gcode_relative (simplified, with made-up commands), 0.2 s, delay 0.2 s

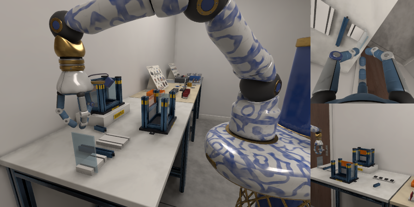R 619 -36 173, 0 -1 -100, 50 86 -1, 18, tips 0 -17 146, 14 9 147, -14 9 146. Base. Camera 495 427 355, -20 -94 -28, -98 21 1

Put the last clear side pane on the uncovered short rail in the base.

G91 G1 X1.3 Y-1.5 Z-24.3 A0.0 B0.0 C0.0 S34.0
M100 (thumb) 0.0 -10.8 0.1
M100 (index) 9.1 5.1 0.0
M100 (middle) -8.8 5.0 0.0
